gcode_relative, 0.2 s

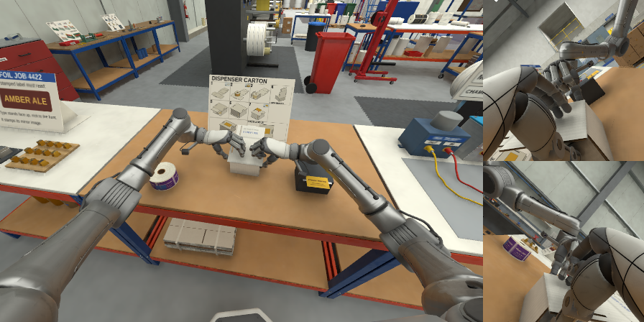R 643 -96 950, 29 67 -68, 15 67 73, 38, tips 9 -8 131, 23 45 69, 7 47 80, -11 43 71. L 677 -42 944, -13 -63 -77, 20 74 -64, 53, tips 11 -3 134, 25 -72 136, 7 -72 135, -13 -75 133. Base. Camera 138 -8 1427, 72 -7 -69, -9 -100 0

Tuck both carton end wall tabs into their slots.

T1 G91 G1 X0.0 Y0.0 Z0.0 A0.0 B0.0 C0.0 S35.6
T2 G91 G1 X-0.4 Y-1.1 Z-0.4 A0.0 B0.0 C0.0 S51.5
